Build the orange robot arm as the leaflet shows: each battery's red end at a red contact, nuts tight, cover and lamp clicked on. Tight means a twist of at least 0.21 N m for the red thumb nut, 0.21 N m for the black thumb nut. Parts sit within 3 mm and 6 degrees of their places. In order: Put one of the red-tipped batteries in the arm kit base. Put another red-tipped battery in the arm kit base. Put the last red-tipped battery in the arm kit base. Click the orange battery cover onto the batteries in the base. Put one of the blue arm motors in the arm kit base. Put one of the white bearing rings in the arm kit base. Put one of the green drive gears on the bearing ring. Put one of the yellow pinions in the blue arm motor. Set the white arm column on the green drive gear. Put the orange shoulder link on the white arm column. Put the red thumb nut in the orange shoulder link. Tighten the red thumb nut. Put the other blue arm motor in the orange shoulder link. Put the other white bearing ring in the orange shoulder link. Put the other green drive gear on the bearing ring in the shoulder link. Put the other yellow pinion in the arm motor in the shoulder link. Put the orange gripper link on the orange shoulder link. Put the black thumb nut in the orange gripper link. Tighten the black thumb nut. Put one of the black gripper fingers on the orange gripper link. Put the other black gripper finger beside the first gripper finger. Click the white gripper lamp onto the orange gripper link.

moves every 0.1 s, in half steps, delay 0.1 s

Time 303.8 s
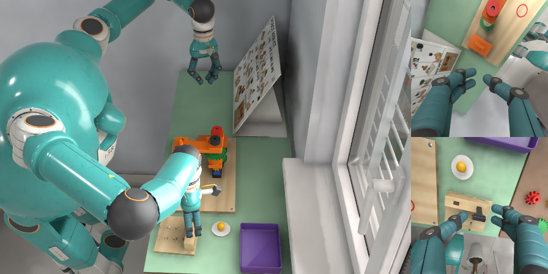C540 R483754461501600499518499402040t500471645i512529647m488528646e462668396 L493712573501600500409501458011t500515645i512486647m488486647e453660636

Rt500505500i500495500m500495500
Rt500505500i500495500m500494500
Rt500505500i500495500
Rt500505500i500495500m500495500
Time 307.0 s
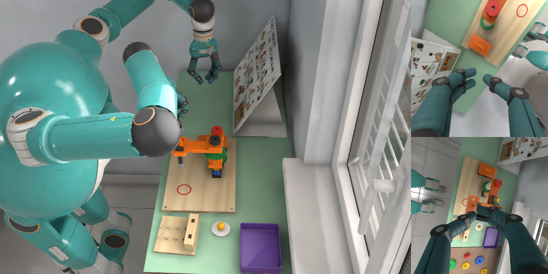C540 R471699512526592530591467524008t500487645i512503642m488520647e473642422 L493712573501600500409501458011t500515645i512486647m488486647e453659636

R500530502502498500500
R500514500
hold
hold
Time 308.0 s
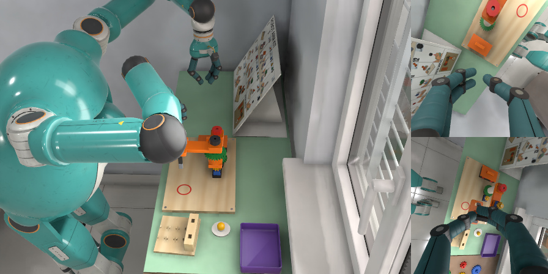C540 R470707513528590533589463525008t500487645i512503642m488520647e475647423 L493712573501600500409501458011t500515645i512486647m488486647e453660636

R500506500500502500500t500511496m500480493
R500506500
R498506498
R496504496
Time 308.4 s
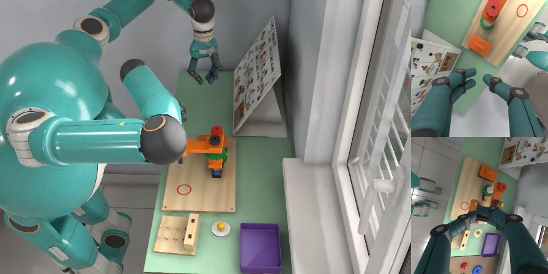C540 R470708513529590533590462524008t500486645i512503642m488520647e475647423 L493712573501600500409501458011t500515645i512486647m488486647e453660636

R496502496
R496502498
R498502500
R500502500
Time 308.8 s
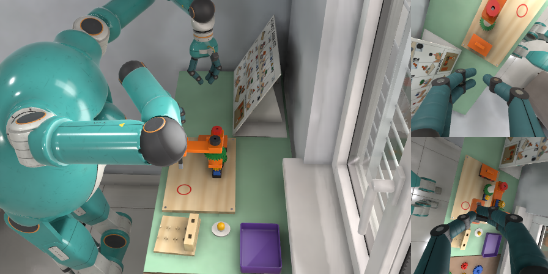C540 R469709512529590533589462524008t500486645i512503642m488519647e475648422 L493712573501600500409501458011t500515645i512486647m488486647e453660636

R502502500
hold
R500502502
hold
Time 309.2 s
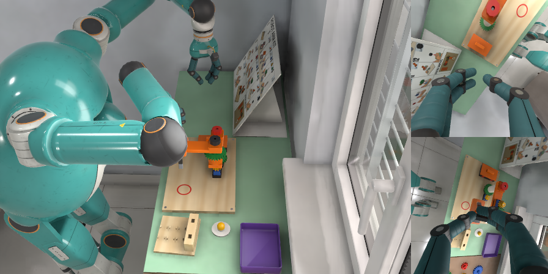C540 R469709512529590533590462524008t500486645i512503642m488519647e475648422 L493712573501600500409501458011t500515645i512486647m488486647e453660636

R500500500
hold
hold
R500496500
R500490502
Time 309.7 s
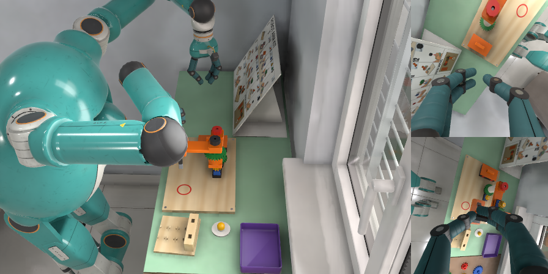C540 R469709513529590533590462524008t500486645i512503642m488519647e475648423 L493712573501600500409501458011t500515645i512486647m488486647e453660636

R504486502500500502500
R504486502500498504500
R504490500
R502496500
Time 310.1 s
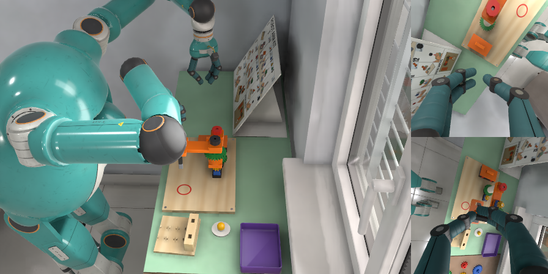C540 R470707513527590533590464524008t500486645i512503642m488519647e475647422 L493712573501600500409501458011t500515645i512486647m488486647e453660636

hold
hold
hold
R500504500
R498506500502500498500
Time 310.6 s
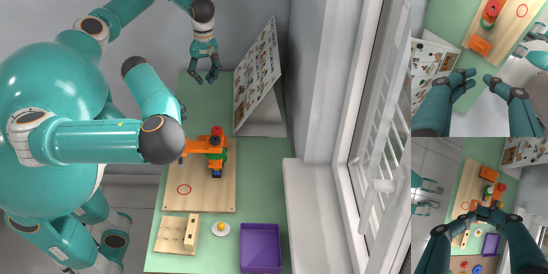C540 R470706513527590533590464525008t500486645i512503642m488519647e475647422 L493712573501600500409501458011t500515645i512486647m488486647e453660636

R498506498
R500506498
R500506500
R498506500
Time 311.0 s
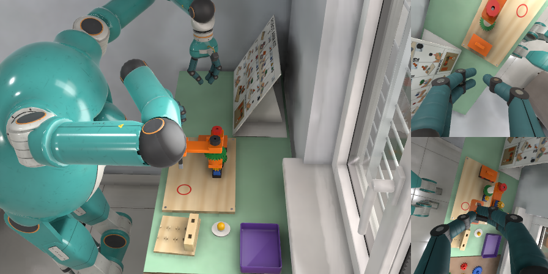C540 R470708513528590534590463524008t500486645i512503642m488519647e475648422 L493712573501600500409501458011t500515645i512486647m488486647e453660636

R498504498
R496504498
R496502498
R498502498
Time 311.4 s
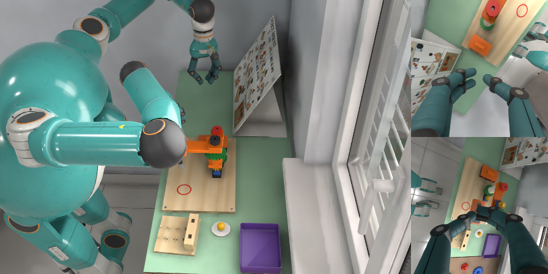C540 R469709512528590534590463524008t500486645i512503642m488519647e475648421 L493712573501600500409501458011t500515645i512486647m488486647e453660636

hold
R500502500
hold
R502502502
hold
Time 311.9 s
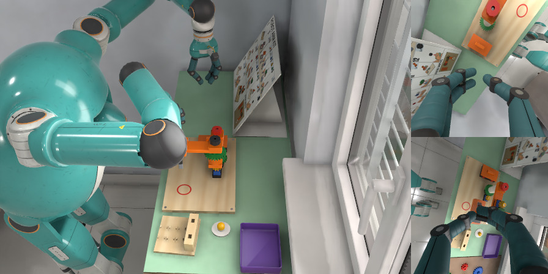C540 R469709512528590534590463524008t500486645i512503642m488519647e475649421 L493712573501600500409501458011t500515645i512486647m488486647e453660636

R500502500
hold
hold
R500494500
R502488500500502502500
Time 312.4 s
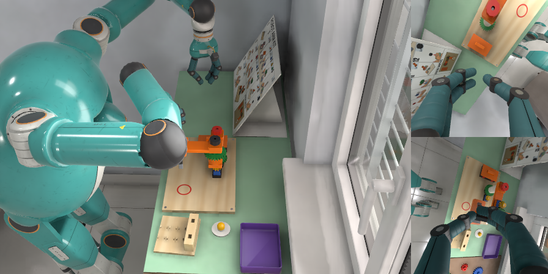C540 R469709512528590534590463524008t500486645i512503642m488519647e475649422 L493712573501600500409501458011t500515645i512486647m488486647e453660636

R508484501499502508500
R510484503499502512500
R508490503499502508500
hold
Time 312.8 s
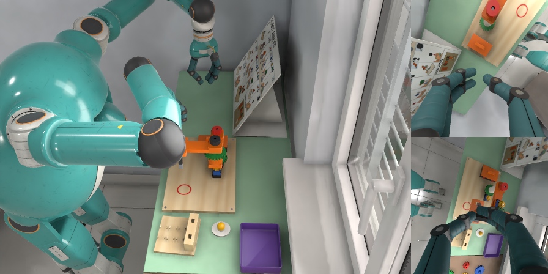C540 R470706513524591533592468523008t500486645i512503642m488519647e475648421 L493712573501600500409501458011t500515645i512486647m488486647e453660636

hold
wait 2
R500502500
R500504500502500498500
R500506500
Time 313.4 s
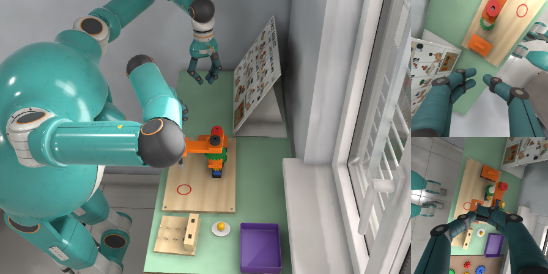C540 R471706513523592533592469523008t500486645i512503642m488519647e475648421 L493712573501600500409501458011t500515645i512486647m488486647e453660636

R500506498t500511496m500480492e498498498
R500506500
R500504500
R498504500
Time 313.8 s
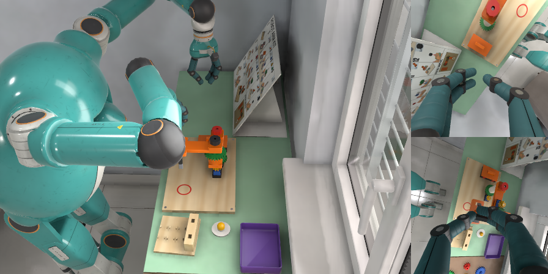C540 R471707513524591534592468523008t500485645i512503642m488519647e474648421 L493712573501600500409500458011t500515645i512486647m488486647e453660636

R496504498
hold
R498502498
R498502498
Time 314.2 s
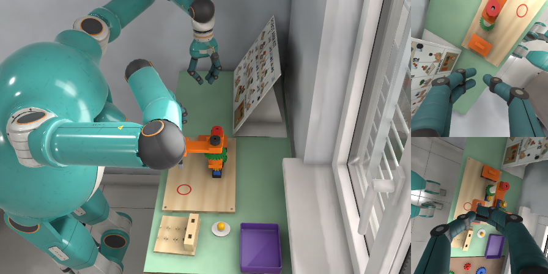C540 R470708512524591534592468523008t500485646i512503642m488519647e475648420 L493712573501600500409501458011t500515645i512486647m488486647e453660636

hold
R500502500
hold
R500502502
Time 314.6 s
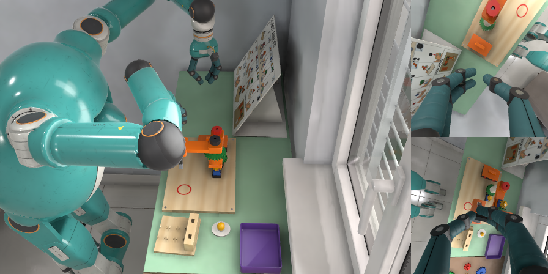C540 R470709512524591534592468523008t500485646i512503642m488519647e475648420 L493712573501600500409501458011t500515645i512486647m488486647e453660636

hold
hold
hold
R500494500
R500490500
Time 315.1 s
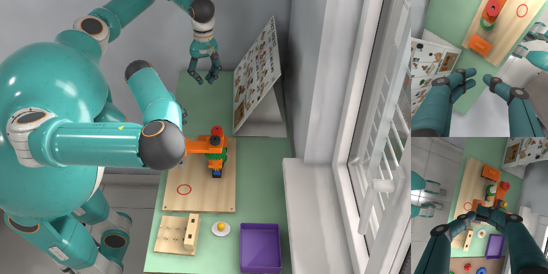C540 R470709512524591534592468523008t500485646i512503642m488519647e475649421 L493712573501600500409501458011t500515645i512486647m488486647e453660636

R502486502496500500500
R502486504
R501492506496500502500
R502498502
